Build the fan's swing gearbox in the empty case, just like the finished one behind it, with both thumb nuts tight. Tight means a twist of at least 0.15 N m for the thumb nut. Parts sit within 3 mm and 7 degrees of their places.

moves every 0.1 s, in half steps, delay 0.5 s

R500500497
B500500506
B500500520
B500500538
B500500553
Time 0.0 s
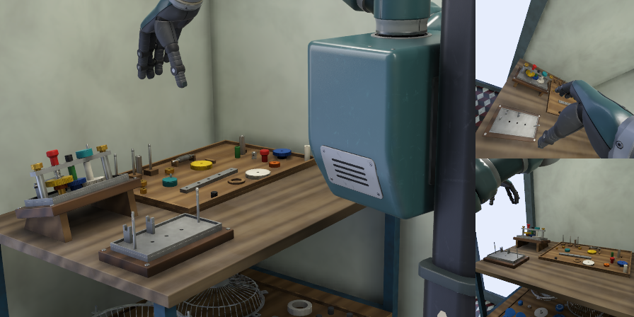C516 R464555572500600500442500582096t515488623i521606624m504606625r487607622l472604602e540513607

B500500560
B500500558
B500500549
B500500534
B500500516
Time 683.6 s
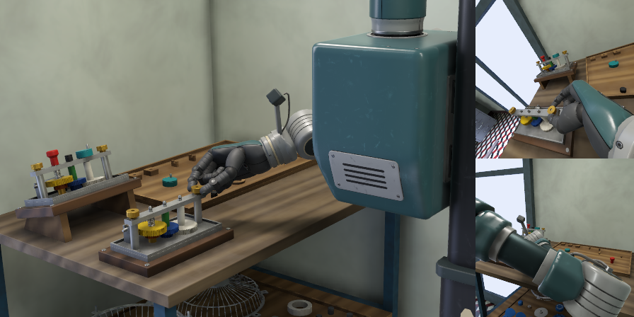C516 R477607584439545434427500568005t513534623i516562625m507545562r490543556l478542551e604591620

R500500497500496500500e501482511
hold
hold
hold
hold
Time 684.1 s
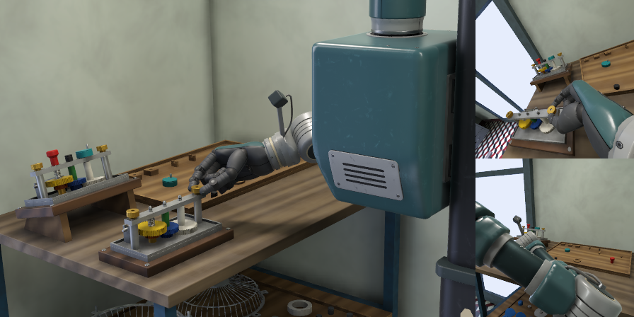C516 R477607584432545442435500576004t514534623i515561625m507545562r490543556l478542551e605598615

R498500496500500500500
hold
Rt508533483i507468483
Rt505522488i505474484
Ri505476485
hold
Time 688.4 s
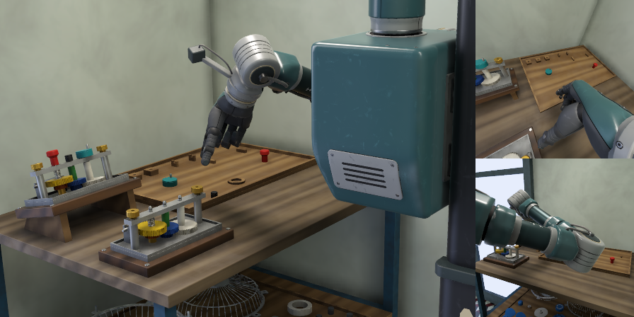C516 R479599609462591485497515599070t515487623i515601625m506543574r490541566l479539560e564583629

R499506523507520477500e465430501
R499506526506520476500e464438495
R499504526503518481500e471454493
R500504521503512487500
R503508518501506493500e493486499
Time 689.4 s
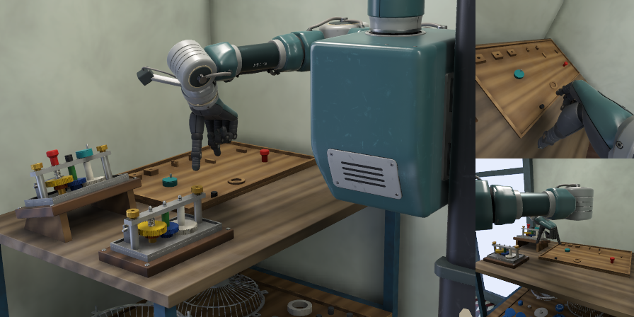C516 R479604623499600500535501594070t515487623i515601625m506543574r490541566l479539560e547553631

R500526503e499496499
R501528499
R500528497e494496498
R501530499
R501518499
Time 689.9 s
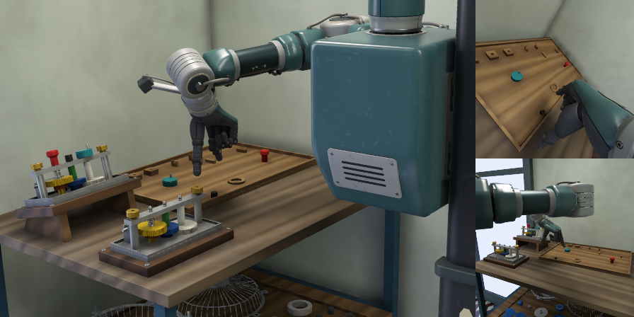C516 R479609628500600500536500593070t515487623i515601625m506543574r490541566l479539560e548551632

hold
Re497494500
hold
hold
hold
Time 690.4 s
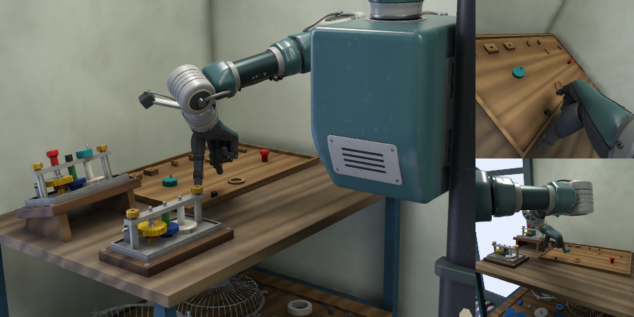C516 R479616629500600500536500593070t515487623i515601625m506543574r490541566l479539560e547550631

hold
hold
R501500501
hold
hold
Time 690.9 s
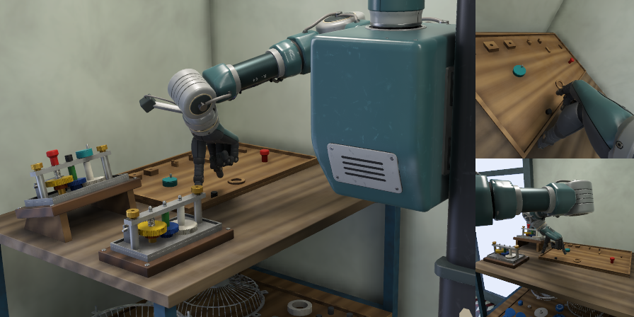C516 R479617629499600500536500593070t515487623i515601625m506543574r490541566l479539560e547550631

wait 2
Ri502504499m500500507
Ri504504499m499506526
Ri507504499m499530545
Ri507502499m500552542
Ri502503499m501552525
Ri502503499m501537507
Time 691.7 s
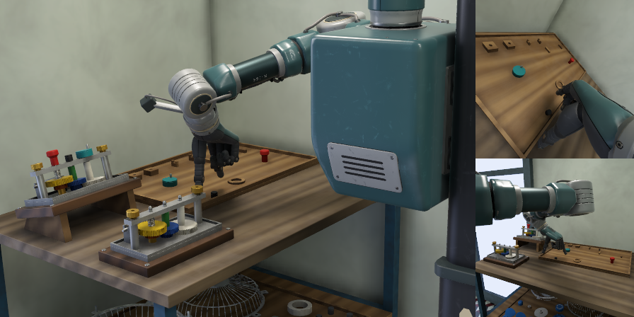C516 R480618630499600500536501593070t515487623i515601625m506543574r490541566l479539560e547550631

Rm501518501
hold
Rt500504501i501497500m500494499
R503500497501502499500t500509501i500491500m500489499
R504502498t500513501i500490500m500489500
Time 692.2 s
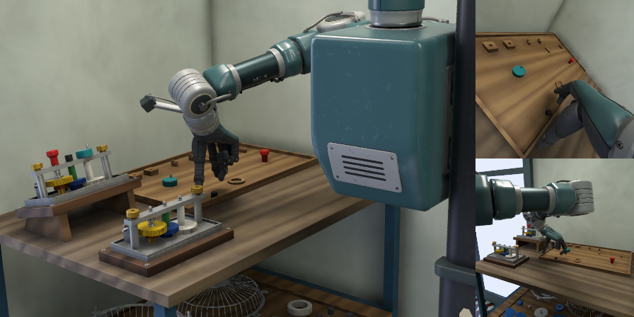C516 R480618630499600500536501593093t515487623i523602625m506588625r490541566l479539560e547550631

R504504501500502500500t500514500m500489500
R504504501501504501500t500513500i500493499m500487500
R504506498t500513500i500489500m500488500
R503506497500502500500t500514500i500488500m500488500
R501508499t500512500i500488500m500488500
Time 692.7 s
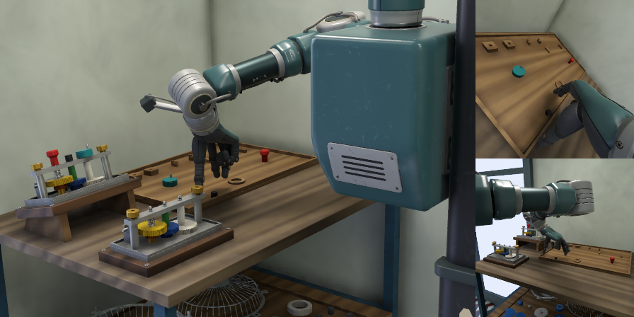C516 R480618630500600500537500593093t515491624i524599626m506599625r490541566l479539560e547550631

R500508497t500510500i500488500m500488500
R500508497t500509500i500488500m500488500
R500508497t500509500i500488500m500495500
R500508497t500508500i500494500m500495500
R500506497t500503500i500496500
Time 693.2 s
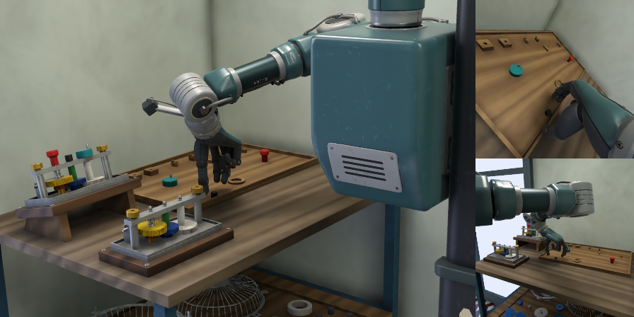C516 R481619630500600500539500592055t515512624i523583626m506581625r490541566l479539560e547551631

R501506499t500499500m500499500
R501504499t500503499i500497499m500498499r500500499l500500499
R501502499t500499500i500499500m500499500r500499500l500499500
Rt500504499i500498499m500498499r500500499l500500499
R500500497i500499500m500499500r500500498l500500498
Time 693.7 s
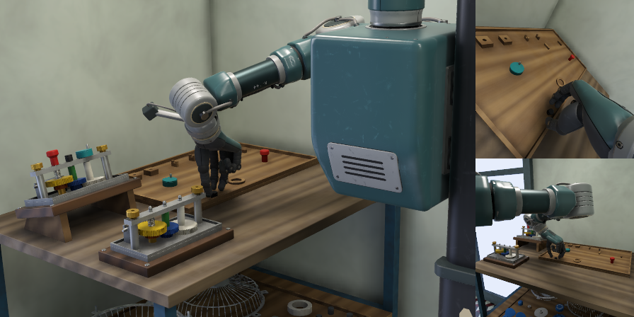C516 R481622630500600500539500592025t515526624i523566626m506567625r490541566l479539560e547552631

Rm500499500r500500497
Rr500500497l501500497
Rt500498501i500502500m500501500r499500500l501500500
Rt500498501m500501500r500500502l500500502
Rl500500502
Rr500500502l500500502
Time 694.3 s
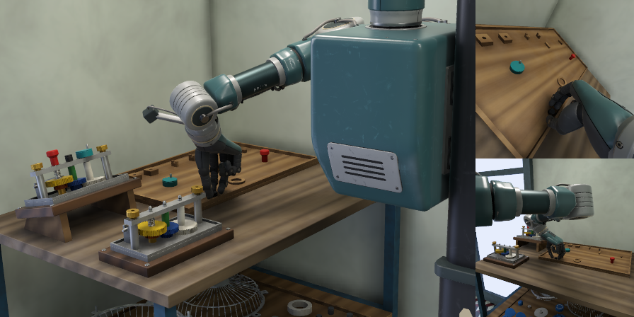C516 R481623630500600500539500592019t515530624i523563625m506564624r490540565l479539558e547553631

R501500496r500500502
R501502496l500500501
R501502499
R501502499
hold
R500500497
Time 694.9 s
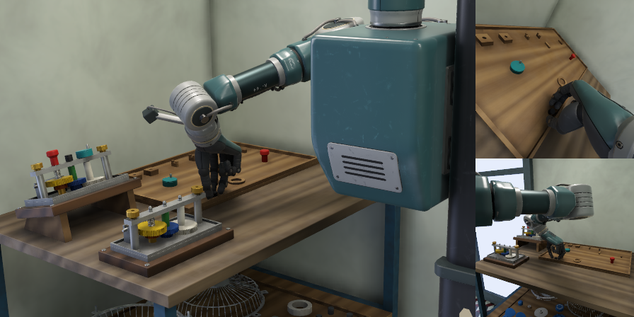C516 R481623630500600500539500592021t515529624i523565625m506565625r490540565l479539558e547553631

hold
hold
R500502497
hold
R501498499
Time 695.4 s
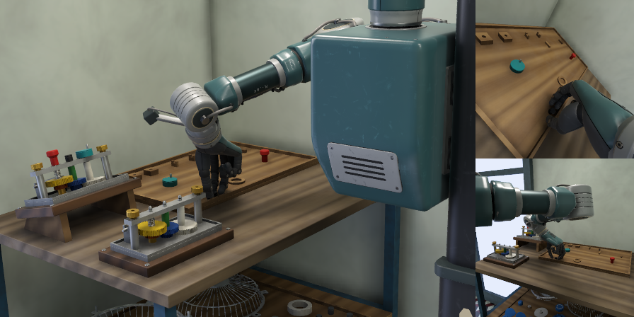C516 R481624630500600500539500592021t515529624i523565625m506565625r490540566l479539559e547553631

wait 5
Rt500502500i500499500m500498500
Rt500505500i500496500m500496500
hold
R501500499t500504500i500496500m500496500
Rt500504500i500496500m500496500
Rt500504500i500496500m500496500
Rt500505500i500496500m500496500
Rt500501500i500496500m500501500
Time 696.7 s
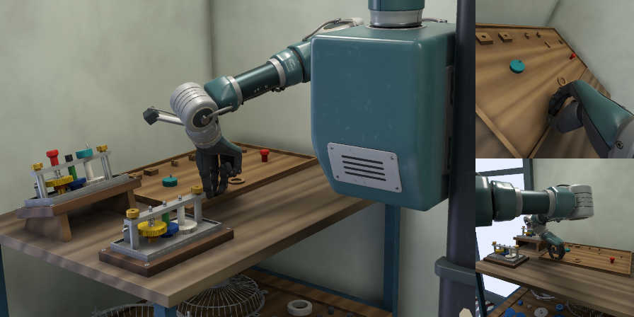C516 R481624630500600500539500592016t515531624i523563625m506562625r490540566l479539559e547553631

Ri500495500m500501500
Rt500505498i500499499m500498499
R500500497t501509498i499499499m500496499r500500497l500500498
hold
Rt501507498r500500497l501500497
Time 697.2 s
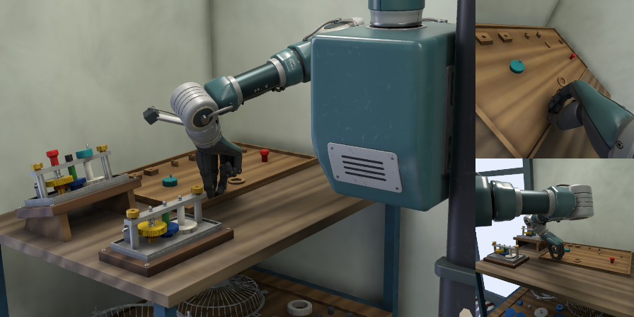C516 R481624630499600500539500592008t515534625i524557625m506558625r490540566l479539559e547553631

Ri500497499r500500497
Rl501500498
Rr500501497l500501498
hold
R500500497
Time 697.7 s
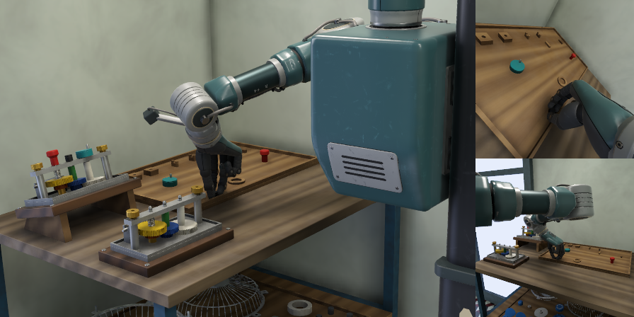C516 R481624630500600500539500592007t515536625i523557625m506558625r490540564l479539558e547553631

Rr499501499l500501499
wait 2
R501494499
R501484499
R500472497
R500464494
R497456492500492500500e504466501
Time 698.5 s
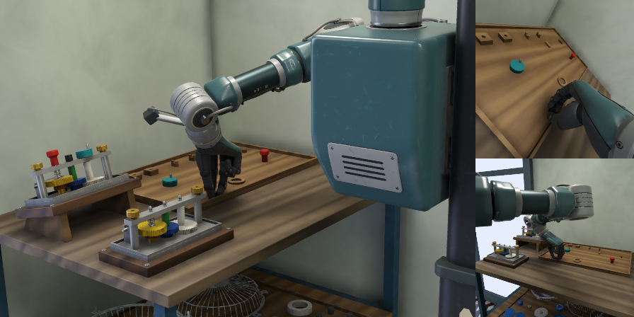C516 R481624630500600500539500592006t516536624i524557625m506558625r490542560l479541554e547553631

R495450488500484500500
R493456478500478500500e503458500
R491466468500472500500
R486472461501468499500
R484480454500468500500
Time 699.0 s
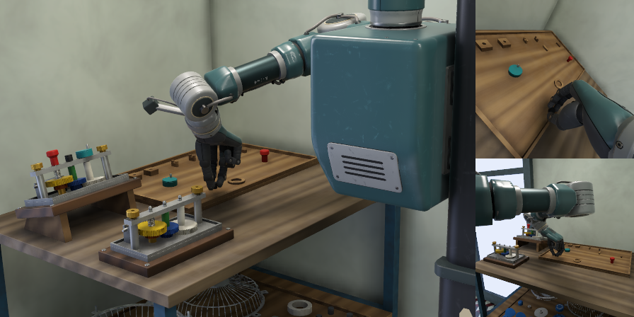C516 R481618630500600500538500592006t516536624i524557625m506558625r490542560l479541554e548551631

R484486451500470500500
R486486453500470500500
R486486456500468500500
R486484456500468500500
R486484456500470500500
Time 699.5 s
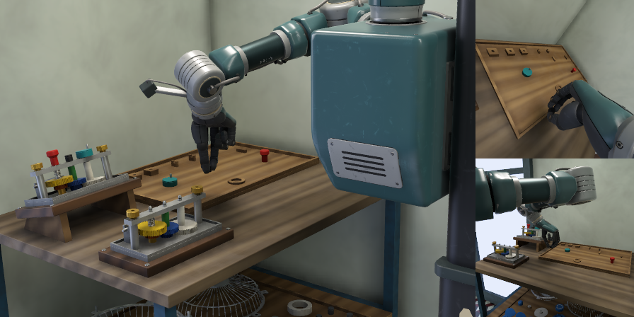C516 R478608623500600500515500599006t516536624i524557625m506558625r490542560l479541554e548542631

R484486454500470500500
R484486454500468500500t500505499i499497499m500496498r500500499
R484484454500468500500
R487484454500470500500
R489484453500470500500
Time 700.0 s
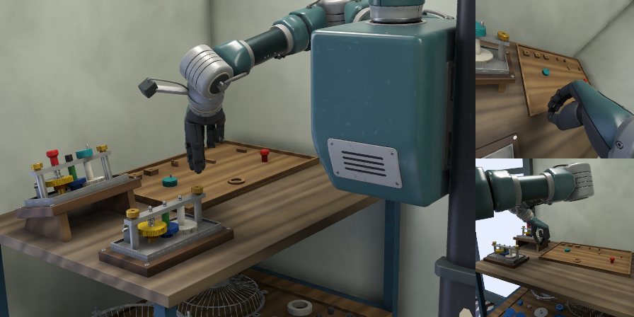C516 R474604611500600500485500599006t516536624i524557625m506558625r490542560l479541554e546539630

R489484453499468501500
R486486453499468501500
R486488453500470500500
R484492451500470500500
R486496450500468500500
